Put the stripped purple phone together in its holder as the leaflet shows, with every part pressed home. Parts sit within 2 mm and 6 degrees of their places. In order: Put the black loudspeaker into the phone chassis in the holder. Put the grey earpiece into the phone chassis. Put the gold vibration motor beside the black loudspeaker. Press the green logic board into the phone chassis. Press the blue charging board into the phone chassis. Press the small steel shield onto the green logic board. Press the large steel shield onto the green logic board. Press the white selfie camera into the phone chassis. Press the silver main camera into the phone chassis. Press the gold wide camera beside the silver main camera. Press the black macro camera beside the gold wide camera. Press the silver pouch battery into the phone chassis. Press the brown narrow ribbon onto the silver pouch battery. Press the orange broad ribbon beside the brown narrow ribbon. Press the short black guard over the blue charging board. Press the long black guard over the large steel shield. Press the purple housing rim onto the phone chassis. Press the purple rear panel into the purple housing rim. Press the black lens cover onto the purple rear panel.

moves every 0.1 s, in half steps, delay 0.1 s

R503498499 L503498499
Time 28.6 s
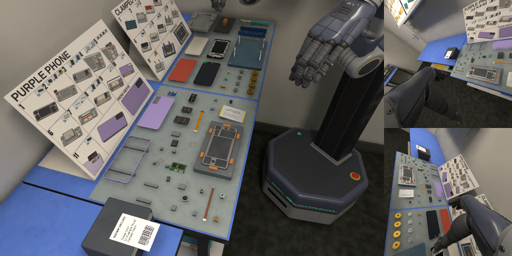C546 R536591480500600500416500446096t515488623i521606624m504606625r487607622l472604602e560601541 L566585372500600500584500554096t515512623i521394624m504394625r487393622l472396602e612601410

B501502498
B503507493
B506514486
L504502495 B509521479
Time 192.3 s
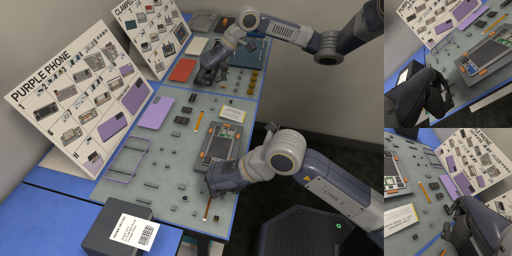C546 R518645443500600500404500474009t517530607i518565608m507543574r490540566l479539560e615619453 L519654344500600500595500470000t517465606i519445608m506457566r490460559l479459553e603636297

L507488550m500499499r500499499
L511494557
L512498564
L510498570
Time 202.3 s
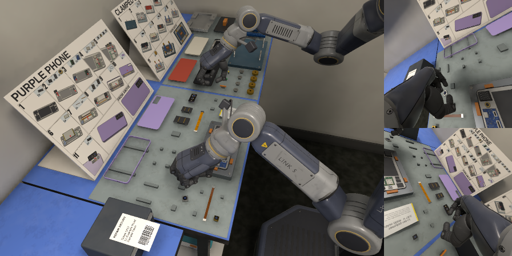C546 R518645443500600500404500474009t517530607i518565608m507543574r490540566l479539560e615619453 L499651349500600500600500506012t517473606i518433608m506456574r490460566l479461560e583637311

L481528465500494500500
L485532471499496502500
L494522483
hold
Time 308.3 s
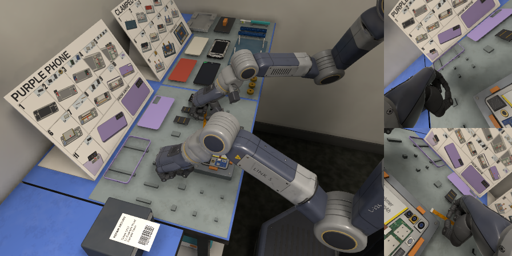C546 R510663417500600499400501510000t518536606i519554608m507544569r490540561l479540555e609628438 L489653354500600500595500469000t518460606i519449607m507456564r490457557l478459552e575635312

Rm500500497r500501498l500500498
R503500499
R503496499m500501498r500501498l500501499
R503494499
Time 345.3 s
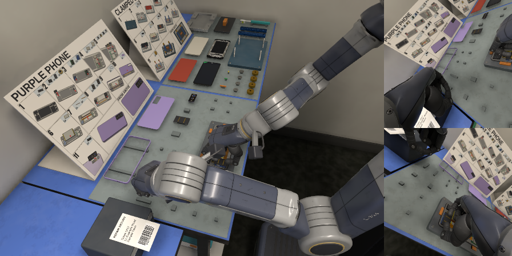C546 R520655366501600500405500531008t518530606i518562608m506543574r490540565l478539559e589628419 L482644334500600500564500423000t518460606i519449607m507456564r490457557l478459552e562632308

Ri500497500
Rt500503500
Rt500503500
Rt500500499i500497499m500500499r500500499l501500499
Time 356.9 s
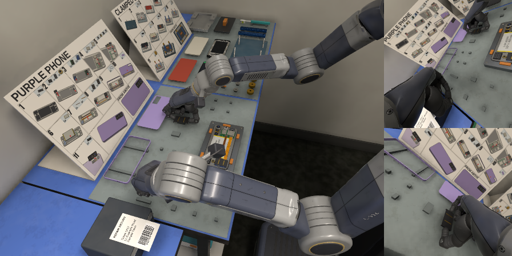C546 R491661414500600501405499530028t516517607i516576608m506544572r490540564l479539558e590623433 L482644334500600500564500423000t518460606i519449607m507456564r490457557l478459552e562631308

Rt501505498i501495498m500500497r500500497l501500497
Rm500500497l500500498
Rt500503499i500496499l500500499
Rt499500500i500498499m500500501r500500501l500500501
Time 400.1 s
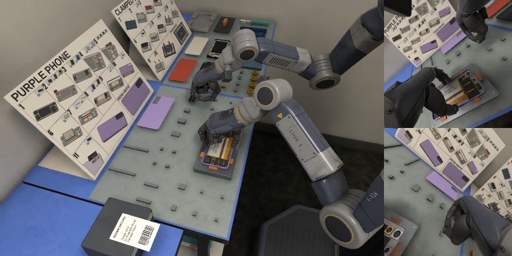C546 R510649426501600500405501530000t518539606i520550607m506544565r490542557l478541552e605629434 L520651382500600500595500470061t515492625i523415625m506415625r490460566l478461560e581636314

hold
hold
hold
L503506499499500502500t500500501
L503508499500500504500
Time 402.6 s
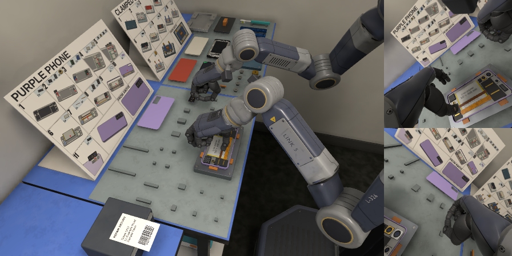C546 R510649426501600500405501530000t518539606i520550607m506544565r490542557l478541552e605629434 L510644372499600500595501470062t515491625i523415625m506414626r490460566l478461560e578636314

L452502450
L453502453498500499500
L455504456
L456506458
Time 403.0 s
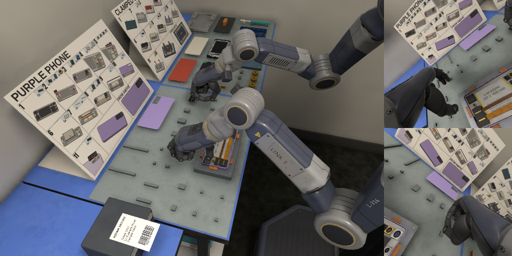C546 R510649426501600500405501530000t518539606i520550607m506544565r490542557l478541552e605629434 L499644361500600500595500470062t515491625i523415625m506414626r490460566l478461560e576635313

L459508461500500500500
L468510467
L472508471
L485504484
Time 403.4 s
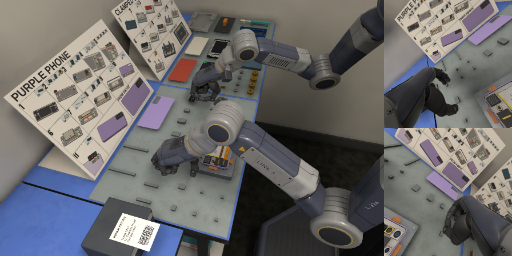C546 R510649426501600500405501530000t518539606i520550607m506544565r490542557l478541552e605629434 L490646353501600499595499469062t515491625i523415625m506414626r490460566l478461560e573635313

hold
L503500499
hold
hold
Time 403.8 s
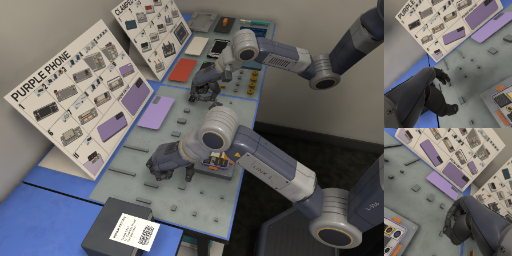C546 R510649426501600500405501530000t518539606i520550607m506544565r490542557l478541552e605629433 L488647351501600500595499469062t515491625i523415625m506414626r490460566l478461560e573634313

Rt500501503i499502504m500499504
Rt500488514i497520517m499499523r500500501
Rt498466519i499539519m498522551r500500503l500500502
Rt498454513i504548510m498548554r500499504l500500503
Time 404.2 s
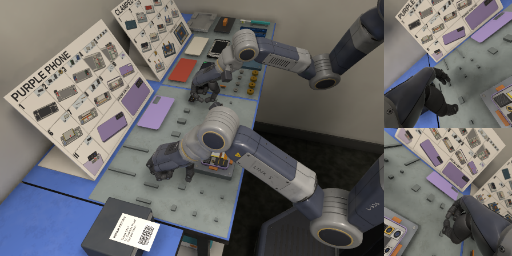C546 R510649426501600500405501530003t518533615i517562620m506541579r490542558l478541552e605629434 L488647351501600500595499470062t515491625i523415625m506414626r490460566l478461560e573634313

Rt499463503i506534500m500562535r500498507l500499503
Rt499480498i505515498m502544511l501498504
Rt499491498i503506499m502521500r500500504l501499504
Ri501503499l501499503
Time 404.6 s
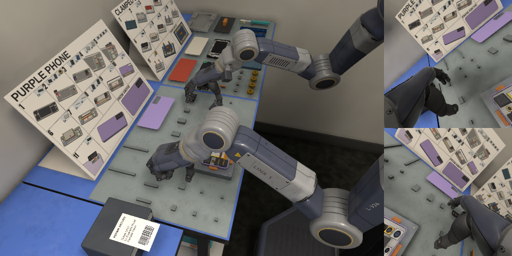C546 R510649426501600500405501530096t516490624i523604625m506603626r490540565l479539557e605629434 L488647351501600499595499470062t515491625i523414625m506414626r490460566l478461560e573634313

Rr500500501l500500502
R498498499t500501500i500501500
R483498500501500503500t500501500
R468500501t500502501i500499500m500497500
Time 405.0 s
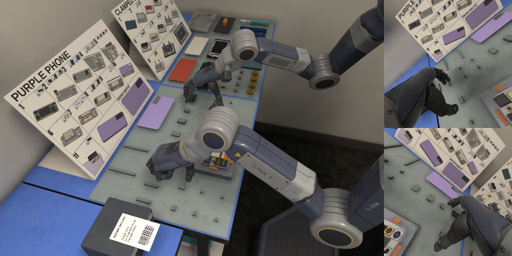C546 R509649426501600500405501530096t515489623i523604625m506606625r490540566l479539560e605629434 L488647351501600499595499470062t515491625i523415625m506414626r490460566l478461560e573634313

R456500499
R448498498501502503500t500503501i500497501m500496500
R441498497500502504500t500503501m500497500
R439500497t500505501i500496500m500496500
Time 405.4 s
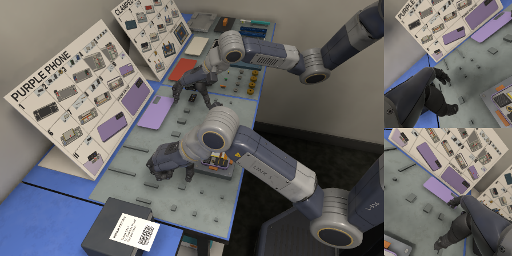C546 R498649426500600501405499531096t515491624i523602625m506603625r490540566l479539560e597625436 L488647351501600499595499470062t515491625i523414625m506414626r490460566l478461560e573634313

R437500496t500505501i500498500m500499500r500500499
R435498497501500503500t500507501i500498500m500498500r500500497l500500498
R433498497t500499500i501500500r499500500l501500500
R431502496t500502500i500497500m500496500r500501500l500500499e444460496
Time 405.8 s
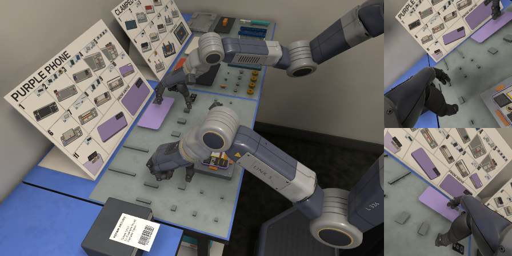C546 R484650425499600501405499531087t515497625i523599626m506600625r490540565l479539559e585618436 L488647351501600499595499470062t515491625i523414625m506414626r490460566l478461560e573634313

R437504498t500500499m500497500r500500502l500500501
R448508498t500502500i500499500r501500500
R468518501t500499499r500500501
R486524503
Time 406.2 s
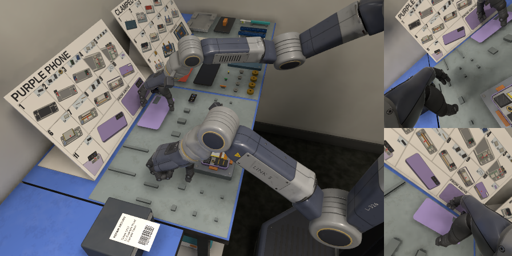C546 R470652424499600501405499531084t515498625i524597626m506597625r490540566l479539559e573610434 L488647351501600499595499470062t515491625i523414625m506414626r490460566l478461560e573635313

R497516503
hold
hold
hold
Ri500499500
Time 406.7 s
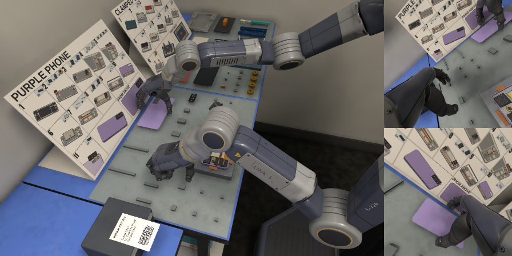C546 R469655425498600501405498531085t515497624i524597626m506597625r490540566l479539560e572610433 L488647351501600500595499470062t515491625i523414625m506414626r490460566l478461560e573635313

R503502499
R503506499t500501500m500499500
R501508498
R501508498499498502500t500502500i500501500
R503508499t500501500i500499500
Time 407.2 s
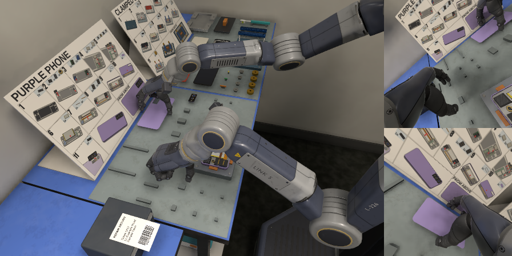C546 R469656425498600501405498531084t515497624i524596626m506596625r490540566l479539560e572610433 L488647351501600500595499470062t515491625i523415625m506414626r490460566l478461560e573635313

R502508501m500499500
R502508501
R503506499
R503504499
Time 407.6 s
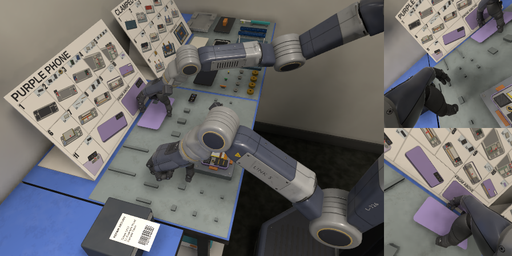C546 R469658425497600501405497530082t515499624i524595626m506595625r490540566l479539560e573611432 L488647351501600500595499470062t515491625i523414625m506414626r490460566l478461560e573635313

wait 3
R504502500500500500500
R504500500
hold
hold
R502500501t500499501
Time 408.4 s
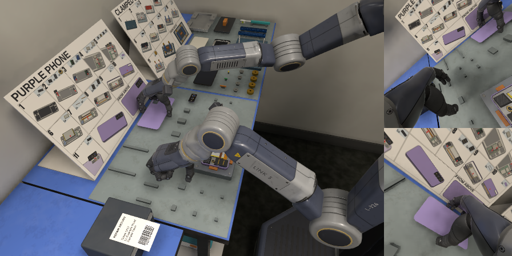C546 R469658424498600500405498530081t515499624i524595626m506595625r490540566l479539560e573611432 L488647351501600500595499470062t515491625i523414625m506414626r490460566l478461560e573635313

R502500501501500498500
Rt500505500i500496500m500495500
Rt500502499
R502500501500502500500m500499500
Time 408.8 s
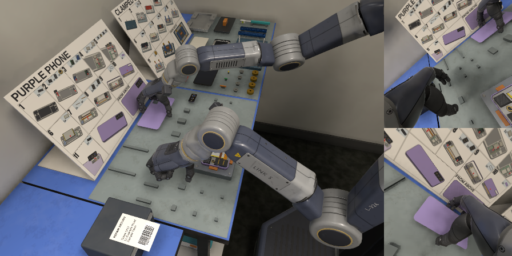C546 R469658425499600500405499530079t515499625i524593626m506593625r490540566l479539560e572610432 L488647351501600500595499470062t515491625i523415625m506414626r490460566l478461560e573635313

Rt500501500i500501500m500499500
R502498501500500500500t500505501i500498500m500497500r500500499l500500499
Rt500509501i500496500m500495500r500500497l501500497
hold
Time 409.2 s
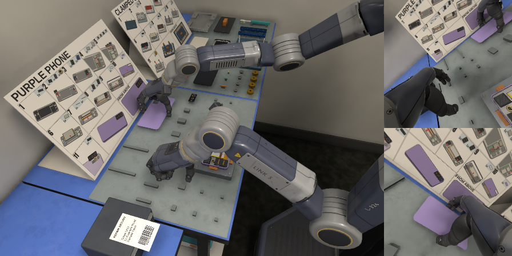C546 R469658425499600500405499530075t515501625i524591626m506591625r490540566l479539559e572610432 L488647351501600500595499470062t515491625i523414625m506414626r490460566l478461560e573635313

Rr500500497
Rm500496500r500500497l500500498
Rl500500498
Rr500500497l500500498
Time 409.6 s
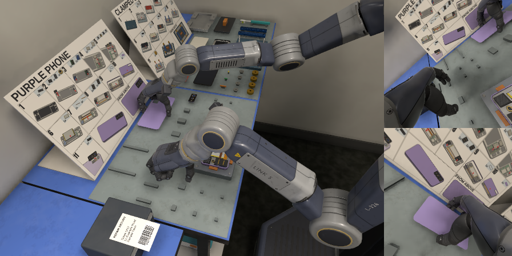C546 R469658425499600500405499530073t515502625i524590626m506590625r490540562l479539556e572610432 L488647351501600500595499470062t515491625i523414625m506414626r490460566l478461560e573635313

R503500499r500500497l500501498
hold
hold
R502498501i500497500r500501499l500501499
R500496500
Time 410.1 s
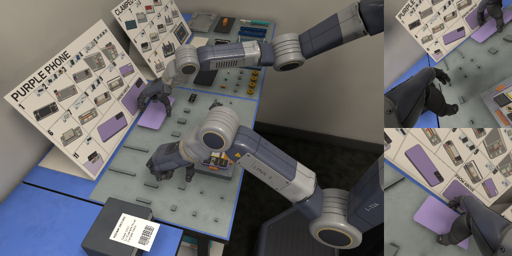C546 R469658425499600500405499530072t515503625i524590625m506589625r490540559l479540553e572610432 L488647351501600500595499470062t515491625i523414625m506414626r490460566l478461560e573635313

R500492500
R503490499t501507500i500496500m500497500r499501499
R504490500
R505490498
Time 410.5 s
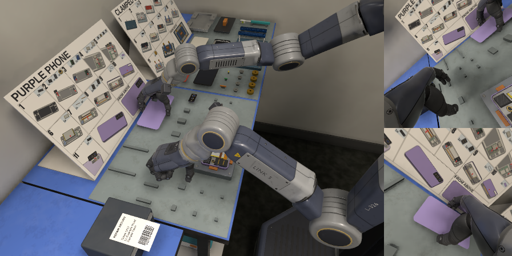C546 R469657425499600500405499530070t515504625i524590625m506588625r490541558l478541553e572610432 L488647351501600500595499470062t515491625i523414625m506414626r490460566l478461560e573635313

Rt501505500i499497500m500499500
Rt501503500m500501500r500500501
Rt500502500i499498500r500500502l501499501
Rt500501500r500500503l501499502
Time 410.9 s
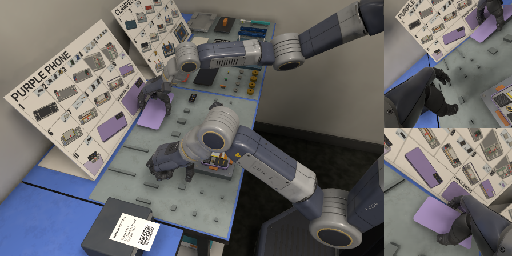C546 R469656425499600500405499530070t515504624i524590625m506587625r490542558l478541553e572610432 L488647351501600500595499470062t515491625i523415625m506414626r490460566l478461560e573635313

Rt500501500r500499503l500499503
Rt500501500i500499500r500499503
Rt500501500l500500502
Rr500500502l501500502
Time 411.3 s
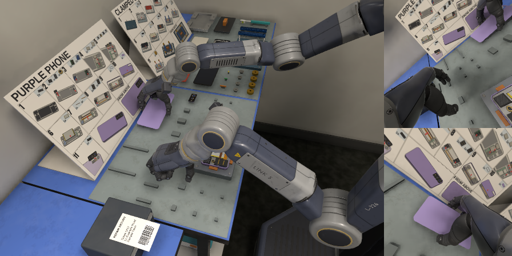C546 R469656425499600500405499530071t515503624i523590625m506588625r490541562l478540555e572610432 L488647351501600500595499470062t515491625i523414625m506414626r490460566l478461560e573635313

hold
hold
Rr500500501
hold
Rl500500501
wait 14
R504490500499500502500
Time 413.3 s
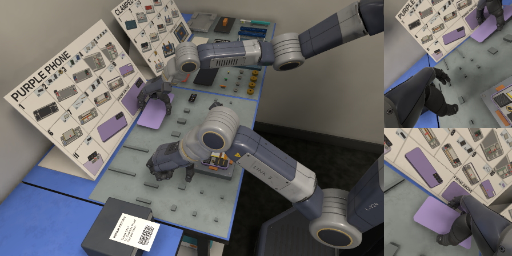C546 R469656425499600500405499530071t515503624i523591625m506588625r490541564l479540558e572610432 L488647351501600500595499470062t515491625i523414625m506414626r490460566l478461560e573635313

R509482499499500504500
R514480497498500506500
R519482494496500505500
R526484493496500505500
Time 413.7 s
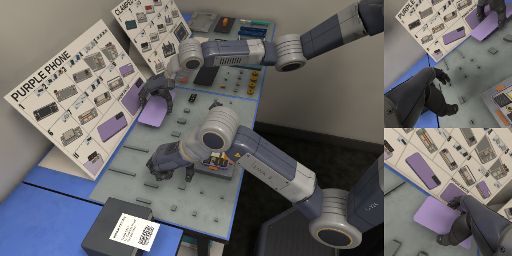C546 R471653424496600499405497530071t515503624i523591625m506588625r490541564l479540558e574611433 L488647351501600500595499470062t515491625i523414625m506414626r490460566l478461560e573635313

R531484490497498508500
R535490487498498506500t499501500
R535494485497500503500
R536496483497500503500
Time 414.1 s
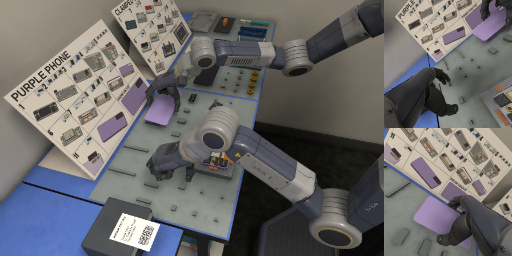C546 R477650422492600497405493530071t515503624i523591625m506588625r490541564l479540558e581617435 L488647351501600500595499470062t515491625i523415625m506414626r490460566l478461560e573635313

R536496483499500504500t500501500
R537496480499500504500
R540494479t501501500
R542496479497500501500e531516497
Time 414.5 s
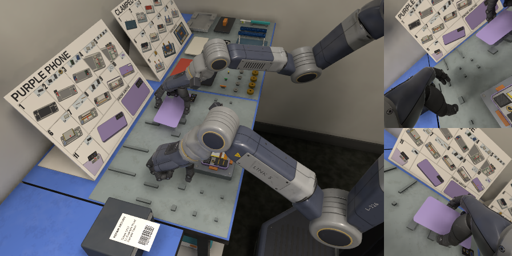C546 R485650418489599495405491530072t514503624i523591625m506588625r490541564l479540558e588622434 L488647351501600500595499470062t515491625i523415625m506414626r490460566l478461560e573635313

R539496480497500503500
R540498479
R542498477499498502500
R541498477
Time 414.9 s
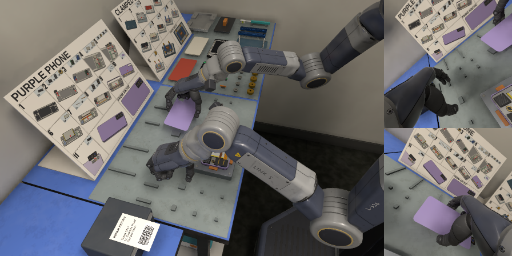C546 R494649413487599494405489530072t515503624i523591625m506588625r490541564l479540558e596627432 L488647351501600500595499470062t515491625i523414625m506414626r490460566l478461560e573634313

R539498476499500502500
R539500474
R538500473
R535500470500500500500
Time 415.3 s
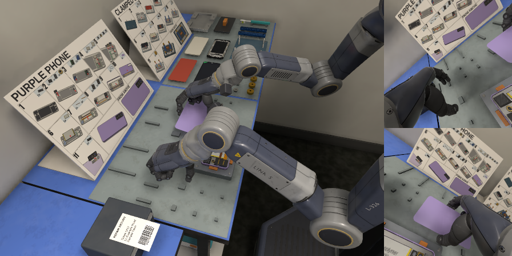C546 R502649408485599493405488530072t515503624i523591625m506588625r490541564l479540558e604631427 L488647351501600500595499470062t515491625i523414625m506414626r490460566l478461560e573634313

R533500469
R533500468499500502500
R533500468
R531498469
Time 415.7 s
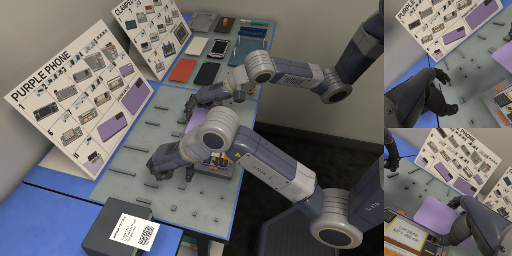C546 R510649401484599493406487530072t515503624i523591625m506588625r490541564l479540558e610634422 L488647351501600500595499470062t515491625i523414625m506414626r490460566l478461560e573634313

R529498468
R526498469
R524500470
R522500470
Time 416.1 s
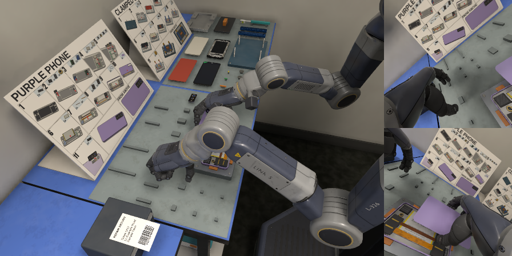C546 R515649395484599493406487530072t515503624i523591625m506588625r490541564l479540558e614635418 L488647351501600500595499470062t515491625i523415625m506414626r490460566l478461560e573634313

R520498469t500501500e505502498
R516498468
R514502469
R511502470
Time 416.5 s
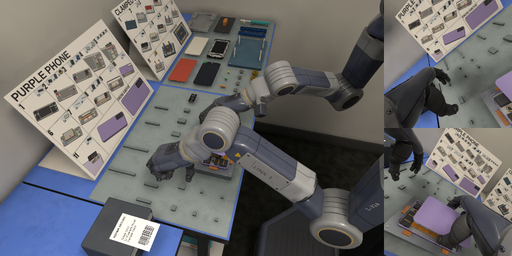C546 R519649388484599493405487530072t515502624i523591625m506588625r490541564l479540558e616636416 L488647351501600500595499470062t515491625i523414625m506414626r490460566l478461560e573635313

R509502471
R506504477
R506508483
R504506489
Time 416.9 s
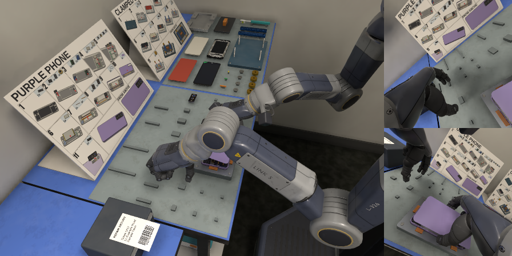C546 R521650382485599493405487530072t515502624i523591625m506588625r490541564l479540558e615636416 L488647351501600500595499470062t515491625i523415625m506414626r490460566l478461560e573634313

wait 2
R502498501
hold
R502500501
R502502501
R502504501
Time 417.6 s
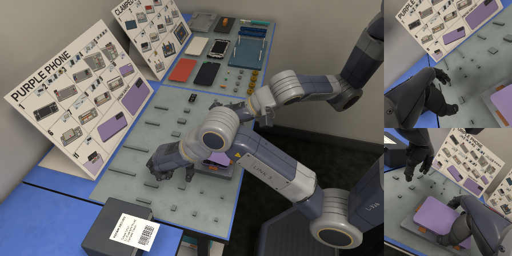C546 R521650381485599493405487530072t515502624i523591625m506588625r490541564l479540558e615636416 L488647351501600500595499470062t515491625i523415625m506414626r490460566l478461560e573634313

R502504501
R500504500
R500504500
R500502500
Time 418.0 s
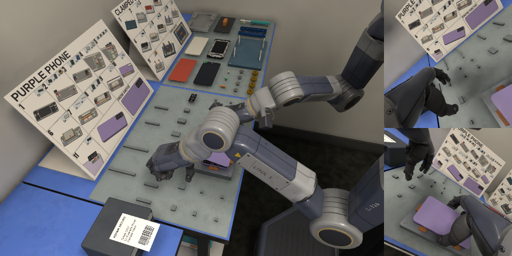C546 R521652381485599493405488530072t515502624i523591625m506588625r490541564l479540558e615636415 L488647351501600500595499470062t515491625i523415625m506414626r490460566l478461560e573634313

R502502501
R502502501
R502502501502500501500
hold
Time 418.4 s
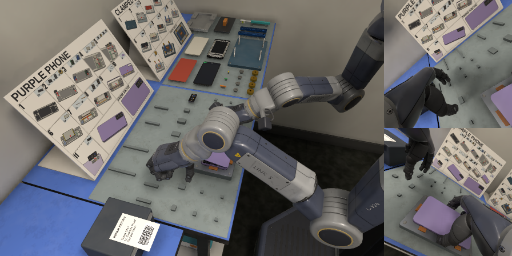C546 R521652381485599493405487530072t515502624i523591625m506588625r490541564l479540558e616636415 L488647351501600500595499470062t515491625i523415625m506414626r490460566l478461560e573634313

hold
hold
R501500498498500499500
R501500498499500497500
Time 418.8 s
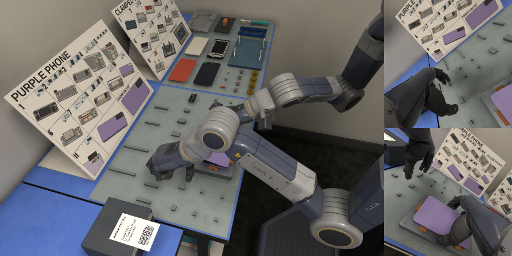C546 R521652381485599493405487530072t515502624i523591625m506588625r490541564l479540558e616636415 L488647351501600500595499470062t515491625i523414625m506414626r490460566l478461560e573634313

R498500499500500496500t501500500i500499500
R497500501498500495500t501499500i500501500m500501500
R497502503496500492500t500498500i500503500m500502500
R495504502497500490500t501500500i500501500m500501500
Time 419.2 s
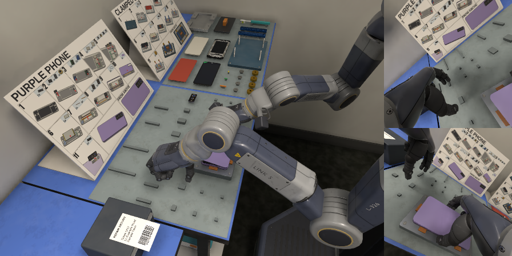C546 R520653381489599492405492530073t515501624i523591625m506588625r490541564l479540558e613636417 L488647351501600500595499470062t515491625i523414625m506414626r490460566l478461560e573634313

R497504501498500493500t500499500i500502500m500502500
R499502502500500496500t500496500i500504500m500504500
R500500500499500497500t500494500i500506500m500510500r500500501
R502500501t500494500m500508500l500499501
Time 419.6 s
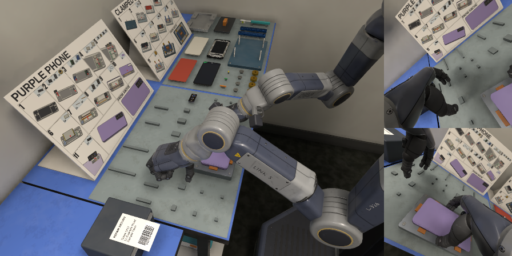C546 R519654382494599491405497530081t515498624i523595625m506592625r490541564l479540558e609635419 L488647351501600500595499470062t515491625i523415625m506414626r490460566l478461560e573634313

Rt500499500i500502500m500504500r500500501
hold
Rt500503500i500499500r500500501
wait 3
R503494499
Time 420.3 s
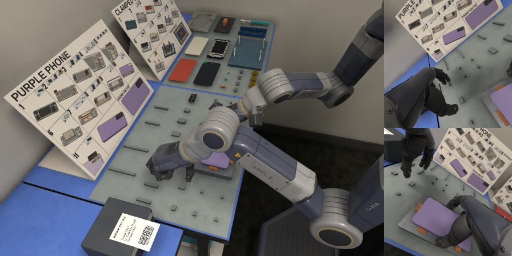C546 R520654382494599490405497530086t516496624i523597625m506598625r490541566l479539559e609635419 L488647351501600500595499470062t515491625i523414625m506414626r490460566l478461560e573635313

R503490499503500499500
R503486499505500498500
R503484497508500496500
R504484500510500495500
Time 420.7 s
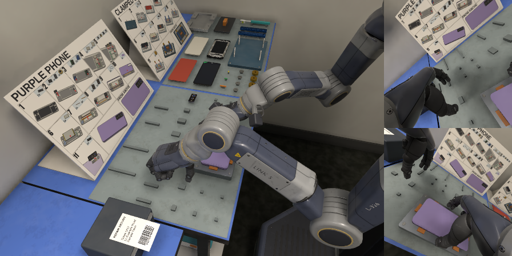C546 R520652382495600493405498530086t515496624i523597625m506598625r490541566l479539559e607634419 L488647351501600500595499470062t515491625i523414625m506414626r490460566l478461560e573635313

R504486501510502495500t500505500i500495500m500496500
R503492503507502498500m500495500
R502498501504500500500t499508500i500492500m500491500
Rt499513500i500487500m500488500
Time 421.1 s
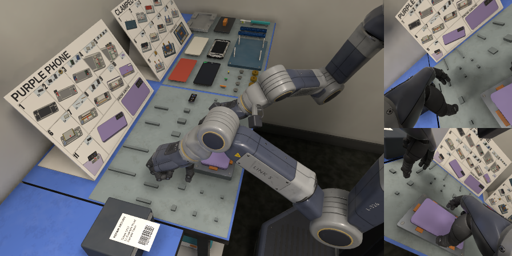C546 R520649382498600499405498531077t516501624i523592625m506594625r490541566l479539559e602632420 L488647351501600500595499470062t515491625i523415625m506414626r490460566l478461560e573634313

R501502498503500499500t500507500i500493500m500488500
Rt500506500i500494500m500495500
R502504501t500501500i500499500
Rt500506500i500496500m500499499r500500499l500500499
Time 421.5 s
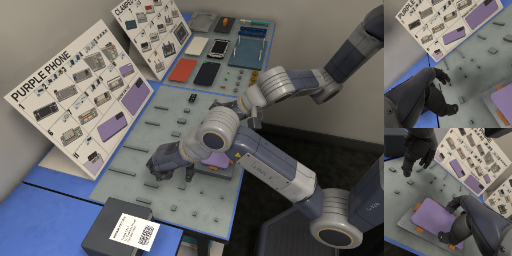C546 R520650382498600501405498531057t515510624i523583625m506582625r490541566l479539559e601632420 L488647351501600500595499470062t515491625i523415625m506414626r490460566l478461560e573635313

Rt500503500i500498500m500498500r500499500l500500501
Rt500504500i500498500l501500500
Rt500499500r500500501l500500501
Rt500503500i500496500m500496500
R503500499t500504500i500495500m500495500
